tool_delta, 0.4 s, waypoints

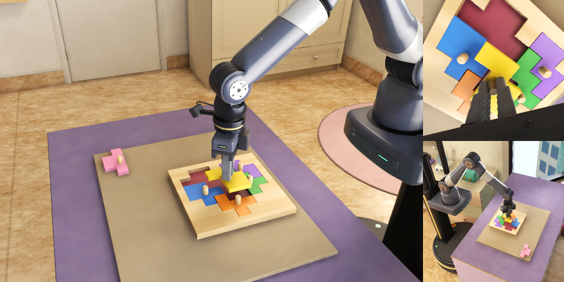R 38 550 729, 0 100 0, 28 0 96, 12. Base. Camera 621, 0 54 84, 100 0 0

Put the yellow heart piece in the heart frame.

R501501514500500500488 B500500500
